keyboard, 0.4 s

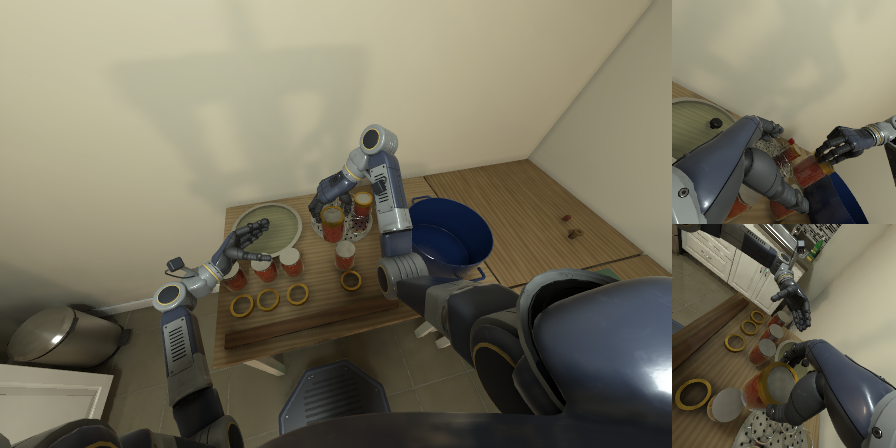R -9 495 416, 1 100 1, -98 1 -22, 63, tips 15 9 125, 24 86 125, 6 87 125, -10 43 56, -22 42 51. L -191 507 339, 96 7 26, 26 0 -96, 96, tips 15 12 123, 21 -106 124, 4 -106 125, -12 -107 122, -28 -104 102. Base. Camera 743, 0 79 61, 100 0 0

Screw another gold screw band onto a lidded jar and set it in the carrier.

R> a36 r1 s6 q39 x15 L> d11 f11 w14
